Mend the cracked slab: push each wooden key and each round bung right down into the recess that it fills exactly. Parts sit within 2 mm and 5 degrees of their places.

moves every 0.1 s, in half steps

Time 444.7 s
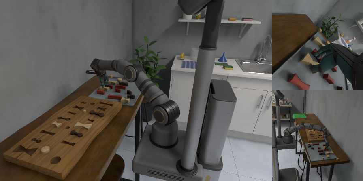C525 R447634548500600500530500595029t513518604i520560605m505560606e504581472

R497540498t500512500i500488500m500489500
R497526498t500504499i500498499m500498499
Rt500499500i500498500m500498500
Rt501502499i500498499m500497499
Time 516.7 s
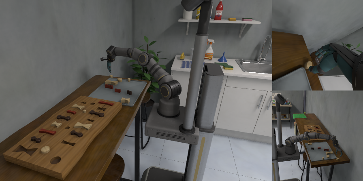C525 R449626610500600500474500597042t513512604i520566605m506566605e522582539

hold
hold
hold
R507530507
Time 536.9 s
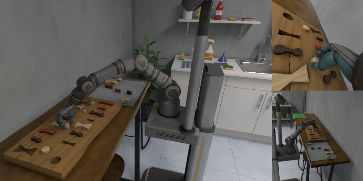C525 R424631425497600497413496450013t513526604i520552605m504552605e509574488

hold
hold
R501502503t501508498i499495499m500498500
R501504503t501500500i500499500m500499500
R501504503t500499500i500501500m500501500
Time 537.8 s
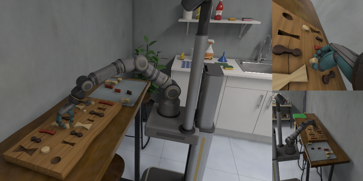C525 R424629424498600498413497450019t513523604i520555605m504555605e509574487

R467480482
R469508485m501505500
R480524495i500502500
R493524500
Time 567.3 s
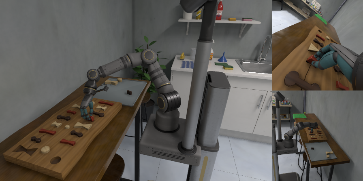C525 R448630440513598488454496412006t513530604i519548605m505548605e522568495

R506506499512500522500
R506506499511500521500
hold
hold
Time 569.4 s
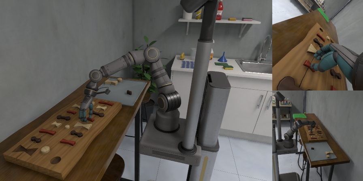C525 R447630437500600500454500411022t512522604i520557605m506556605e525563490

R505468526500508500500t501487500i500511500m500511500
R510460563498520499500t501482500i500515500m500515500e551486508
R520468597498530499500t500488500
R523482625500538500500t500494500
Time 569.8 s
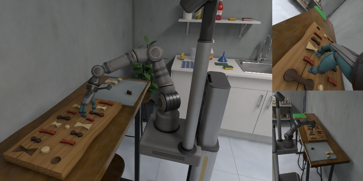C525 R448625444500600500447500415051t513507604i520570606m506570605e532561490

R527490639500540500500
R525496642500542500500
R525498642500542500500
R521498640501544498500
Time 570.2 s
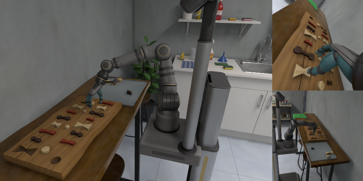C525 R452624466499600499429499430054t513505604i520572605m506572605e544559492

R521496640501544498500
R523496641501544498500
R524496644500544500500
R524496644500544500500
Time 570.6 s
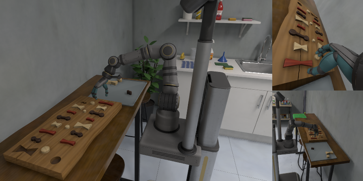C525 R455623489500600500414499449054t513505604i520572605m506572605e550559492

R524498647500542500500
R525500645501542498500
R525502645501544498500
R525502642501544498500
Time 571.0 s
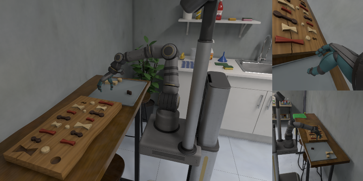C525 R458623509500600499405499468054t513505604i520572605m506572605e553560494

R522502643502544501500
R520502642502544501500
R520502642502544501500
R524502644501544498500
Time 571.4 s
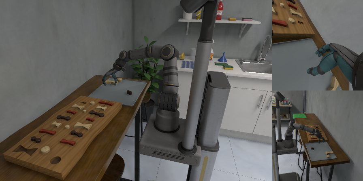C525 R462623531499600499400499491054t513505604i520572605m506572605e552562498

R525502645501544498500
R526500643501544498500
R526500641502544501500
R526500641502542501500
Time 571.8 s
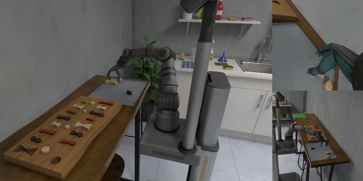C525 R466624557500600499402500518054t513505604i520572605m506572605e549567504

R524504640503542499500
R524514640503542499500
R521524633501542498500
R517538609502534501500
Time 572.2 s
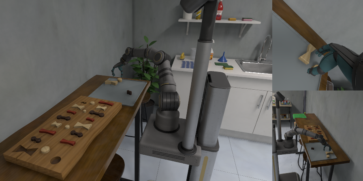C525 R470625579500600499409500540054t513505604i520572605m506572605e543575511

R511548577502524501500
R506538544503514499500
R502522520
hold
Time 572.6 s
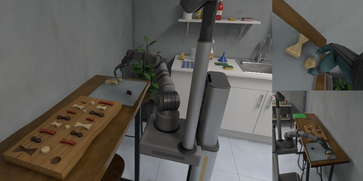C525 R471631589500600500413500550054t513505604i520572605m506572605e540581515

hold
hold
R498500499
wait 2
R497520501t500507500i500495500m500494500
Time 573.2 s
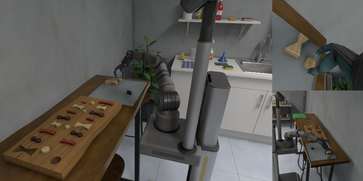C525 R471632590500600500414500550054t513506604i520572605m506572605e540581515

R497538501t500512500i500489500m500489500
R498540499t500503500i500499500m500499500
R498528499t500508499i500497499m500497499
Rt500502500i500497500m500497500
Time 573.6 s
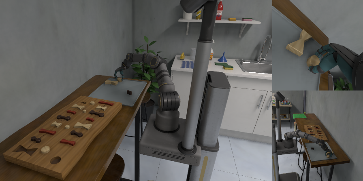C525 R471637590500600500414500550040t513514604i520566605m506566605e540582516

Rt500504500
Rt500503500i500495500m500496500
Ri500499500m500499500
R500500500t500509498i500497499m500497499
Rt501515497i499494499m500494498
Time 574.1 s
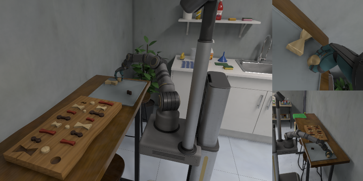C525 R471638590500600500414500550034t513516604i520563605m506563605e540582516

R500496500t501515497i499493499m499493498
R500480500t501515497i499492499m499492498
R498458496t501515497i499491499
R492428479499500502500i499491498m500492498
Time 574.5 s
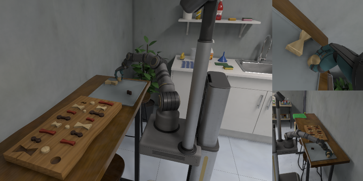C525 R471635590500600500414500550031t513518604i520562605m505562605e540582516

R484408454499498502500e508456472
R468416419497496501500
R455440390497496501500
R446468370497496501500
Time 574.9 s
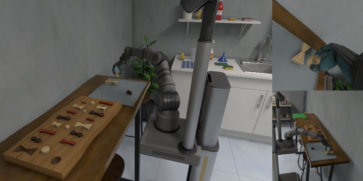C525 R467623580499600500413499549031t513518604i520561605m505561605e541573510

R443486361497496501500
R443494356497494501500
R444500355497494501500
R445500353497494501500
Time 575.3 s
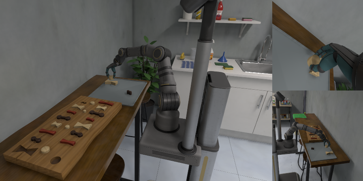C525 R458621557499600499412499547031t513518604i520561605m505561605e542563498

R446502351496494500500
R450502353494494501500
R450502356
R453502356496494502500
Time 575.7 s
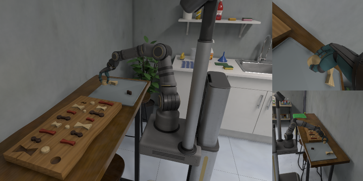C525 R450621534498600497410500544031t513518604i520561605m505561605e540557487

R453502356
R455500352497494501500
R456500350497494501500
R457500349497494501500
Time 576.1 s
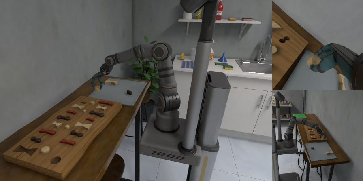C525 R443621510497600496409500542031t513518604i520561605m505561605e539553476

R459498350497494501500
R464498350494494501500
R467500352
R470500352496494502500
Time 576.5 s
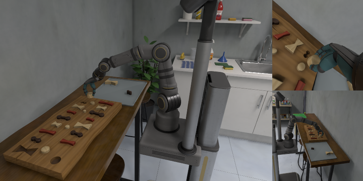C525 R437621486497600494408500539031t513518604i520561605m505561605e537552470

R471500350497494501500e483502489
R474500349497494501500e478504493
R478500350496494502500e472506496
R481496349496494502500
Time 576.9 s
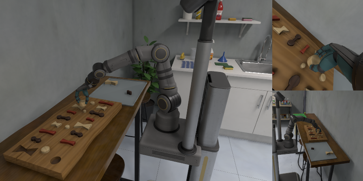C525 R432621462497600492407500536031t513518604i520561605m505561605e534553468

R483494348496494502500
R485494350496496502500
R488498349496496502500
R492502349496494502500
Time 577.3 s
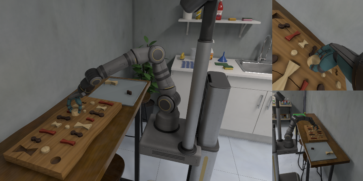C525 R430621437496599491406500534031t513518604i520561605m505561605e527555467

R495502349497494501500
R498502348497494501500
R501502347497494501500
R503500347496494502500
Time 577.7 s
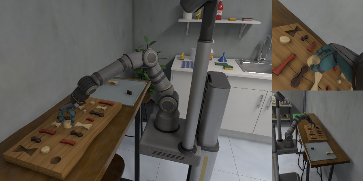C525 R429621413496599489405500530031t513518604i520561605m505561605e518559461

R503498347e439546439
R503500347494496501500
R502506353494496501500
R503514374
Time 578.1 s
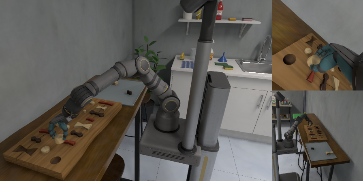C525 R429621391496599488404500528031t513518604i520561605m505561605e508567450

R503518401497496501500
R501514437
R500508469499498502500t500516497i499493499
hold
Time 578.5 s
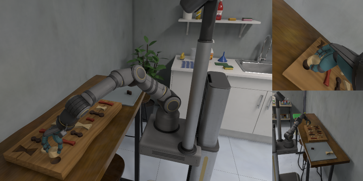C525 R430624375497599486404500527031t513518604i520561605m505561605e505573441

hold
Rt500514497m501494499
Rt500512497i499494499m501495499
Rt500510498i499495499m501496499
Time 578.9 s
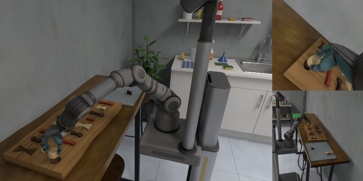C525 R430624375496599486404500526031t512518605i520562605m505562605e505573441

Rt501508498i499496499m500496499
R501498503
Rt501509498i499495499
Rt501513497i499493499m500494498
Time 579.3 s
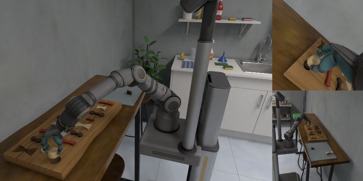C525 R430624375496599486404500526032t512517604i520562605m506562605e505573441

R500498504t501516497i499492499m500492498
hold
Rt502516496
R501498503
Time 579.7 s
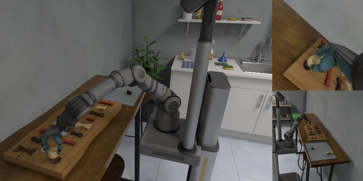C525 R430624375496599486404500526031t512518604i520562605m505562605e505573441

Rt501513497i499493498m500494498
R502508501502500501500t501510498i499494499m500495499
R502524497505500503500
R503534495t501511498
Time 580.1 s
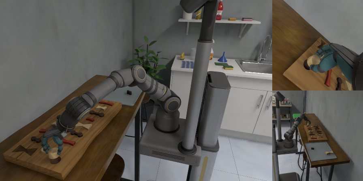C525 R430625375495599487404499526032t513518604i520562605m505562605e505573441

R504530498505500503500t501513497i499493499m500494498
R503520502
R501510506504500500500t501512498
R501506503511500497500
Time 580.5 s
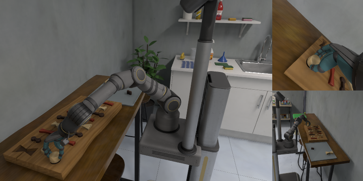C525 R430629374494599489404497526031t513518604i520562605m505562605e504574440

R500508496522500495500
R500508493526500493500
R500508496
hold
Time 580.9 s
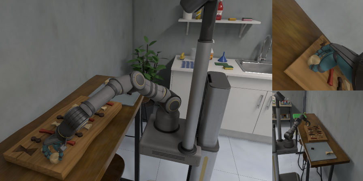C525 R430631374497600501403497526031t513517605i520562605m505561605e503579435

hold
R501498503502500501500t501511498i499495499m500495499
hold
Rm500496499
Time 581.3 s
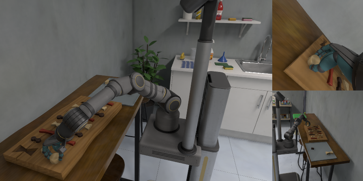C525 R430631374497600503403497526032t513517605i520562605m505562605e503579434

R501502503t500506499i500497499m500498499
R498506503t499500500i500499500m500499500
R497506505t500499500i500501500m500501500
Rt500498500i500502500m500502500
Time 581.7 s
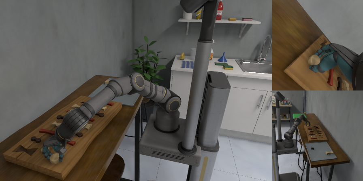C525 R430632374497600503403497526034t513516605i520562605m505562605e503579434

R497490505498500499500t500498500i500503500m500503500
R493468503496500495500t500498500i500503500m500503500
R478460505494500494500t500493500i500506500m500507500
R454472509t500494500m500505500
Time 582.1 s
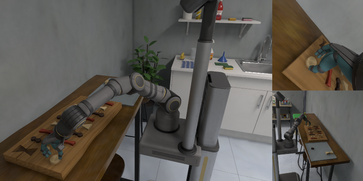C525 R429628374499600501403499526041t513513605i520566605m505566605e503580434

R447494514
R459520512
R480526509
R494520506
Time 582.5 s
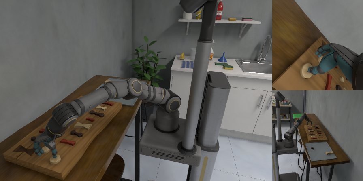C525 R422629376500600500403500526049t513509605i520570605m505570605e501585432

hold
hold
Rt499501500
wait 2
R504486512502504501500t499506500i500495500m500495500
